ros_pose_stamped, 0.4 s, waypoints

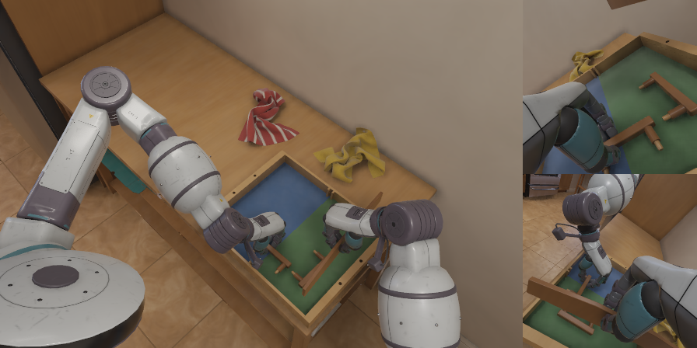R 675 -168 203, 0 1 -100, 0 100 1, 2, tips 22 44 153, 31 65 155, 6 68 154. L 620 7 28, 3 0 -100, -100 0 -3, 14, tips 21 -38 153, 30 -72 155, 6 -72 155. Base. Camera 227 -364 1114, 41 42 -81, 70 -71 -1
right_pose: {position: {x: 0.6752, y: -0.1683, z: 0.2030}, orientation: {x: 0.001, y: 1.000, z: 0.004, w: 0.000}}
right_gripper: {position: 0.0021}
right_thumb: {thumb_x: 0.0218, thumb_y: 0.0440, thumb_z: 0.1532}
right_index: {index_x: 0.0306, index_y: 0.0650, index_z: 0.1545}
right_middle: {middle_x: 0.0062, middle_y: 0.0680, middle_z: 0.1543}
left_pose: {position: {x: 0.6202, y: 0.0072, z: 0.0277}, orientation: {x: -0.709, y: 0.705, z: -0.011, w: 0.009}}
left_gripper: {position: 0.0140}
left_thumb: {thumb_x: 0.0213, thumb_y: -0.0377, thumb_z: 0.1531}
left_index: {index_x: 0.0297, index_y: -0.0720, index_z: 0.1549}
left_middle: {middle_x: 0.0057, middle_y: -0.0722, middle_z: 0.1546}
base: {forward: 0.0000, left: 0.0000, turn_left: 0.000}

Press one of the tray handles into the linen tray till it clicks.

right_pose: {position: {x: 0.6748, y: -0.1686, z: 0.2036}, orientation: {x: 0.001, y: 1.000, z: 0.008, w: -0.002}}
right_gripper: {position: 0.0000}
right_thumb: {thumb_x: 0.0270, thumb_y: 0.0741, thumb_z: 0.1412}
right_index: {index_x: 0.0284, index_y: 0.0419, index_z: 0.1429}
right_middle: {middle_x: 0.0066, middle_y: 0.0588, middle_z: 0.1500}
left_pose: {position: {x: 0.6201, y: 0.0071, z: 0.0279}, orientation: {x: -0.708, y: 0.706, z: -0.007, w: 0.011}}
left_gripper: {position: 0.0000}
left_thumb: {thumb_x: 0.0234, thumb_y: -0.0626, thumb_z: 0.1458}
left_index: {index_x: 0.0297, index_y: -0.0555, index_z: 0.1496}
left_middle: {middle_x: 0.0066, middle_y: -0.0669, middle_z: 0.1518}
base: {forward: 0.0003, left: -0.0002, turn_left: 0.000}
